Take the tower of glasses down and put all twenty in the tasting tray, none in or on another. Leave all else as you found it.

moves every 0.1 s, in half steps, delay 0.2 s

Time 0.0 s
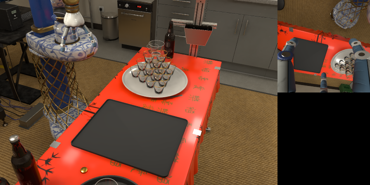C536 R430627525500600500562500578142t500418647i571541647m429541647e394550597

hold
R500494500
R500480500e500482500
R500466500e500464500
R500460500e500456500
R500466500e500462500
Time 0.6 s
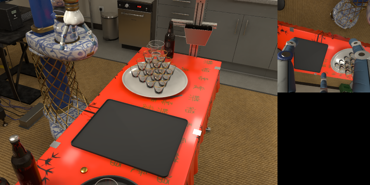C536 R430624525500600500562500578142t500418647i571541647m429541647e394548597

R500480500e500478500
hold
hold
hold
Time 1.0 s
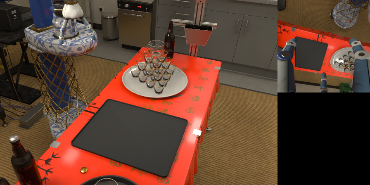C536 R430618525500600500562500578142t500418647i571541647m429541647e394541597

hold
hold
B504496502
B510489506
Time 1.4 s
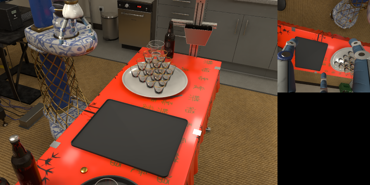C536 R430618525500600500562500578142t500418647i571541647m429541647e394541597

B516482510
B522475513
R500500500 B527469516
B532464519
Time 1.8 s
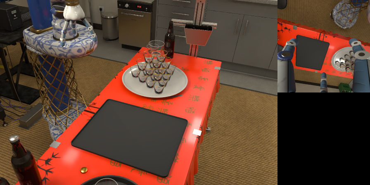C536 R433618519500600500560500580142t500418647i571541647m429541647e395541591

B537459522
B541455524
B544452526
B545451527
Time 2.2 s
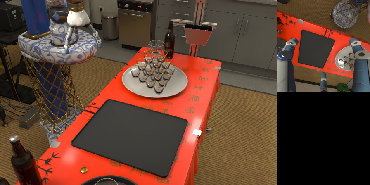C536 R442618500500600500555500583142t500418647i571541647m429541647e399541572

B546450527
B546450527
B545451527
B543453525
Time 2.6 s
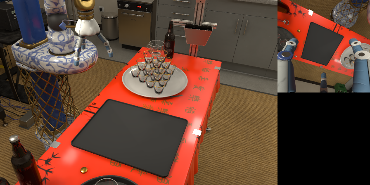C536 R455618477500600500548500587142t500418647i571541647m429541647e407541545

B539456523
B535461521
B531466519
B526471516
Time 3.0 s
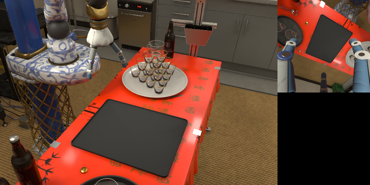C536 R469618456500600500542500591142t500418647i571541647m429541647e416541520

B520477512
B514484508
B507492504
hold
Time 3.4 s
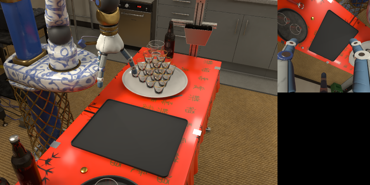C536 R478618445500600500538500593142t500418647i571541647m429541647e423541505

hold
hold
hold
E509503
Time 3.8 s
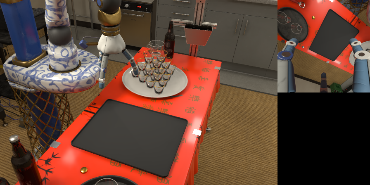C536 R479618444500600500537500593142t500418647i571541647m429541647e424541502

E532511
E564522
E590532
E600535
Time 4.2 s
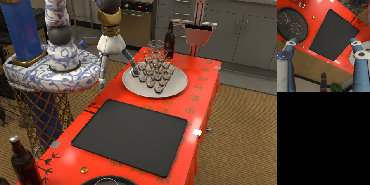C536 R479618444500600500537500593142t500418647i571541647m429541647e424541502

E588531
E559521
hold
hold
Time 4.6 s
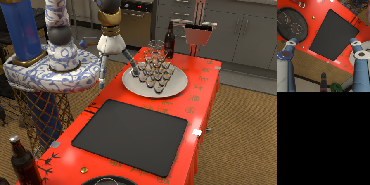C536 R479618444500600500537500593142t500418647i571541647m429541647e424541503

hold
hold
hold
hold
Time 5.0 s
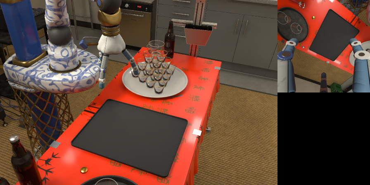C536 R479618444500600500537500593142t500418647i571541647m429541647e424541503

hold
R503500501
R509502507500502500500
R521506515502504499500
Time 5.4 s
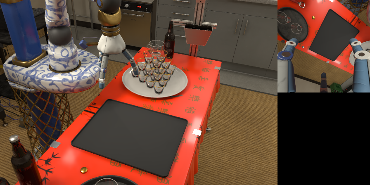C536 R479618444500600500537500593142t500418647i571541647m429541647e424541503

R533508523504508498500
R545510531504510500500e526504505
R556514542504512500500e534506510
R565516553504514500500e537506511
